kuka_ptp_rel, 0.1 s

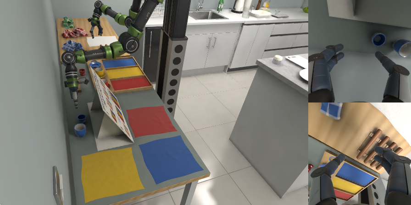R joints 48 4 100 41 -103 97, 402 -475 978, -1 0 -100, -71 -70 0, 70, tips 0 -44 146, 12 43 147, -12 43 147. L joints 10 23 63 -40 -84 -90, 593 381 914, 2 0 -100, -10 99 0, 75, tips 0 47 146, 12 -46 147, -12 -46 147. Torso joints 784. Base. Camera 504 1455 1685, -27 -76 -60, -96 28 8

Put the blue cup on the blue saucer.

R: GRIP(69.7)
L: PTP_REL {A1 2.13, A2 0.81, A3 -1.50, A4 0.17, A5 1.73, A6 -1.19}
L: GRIP(75.8)
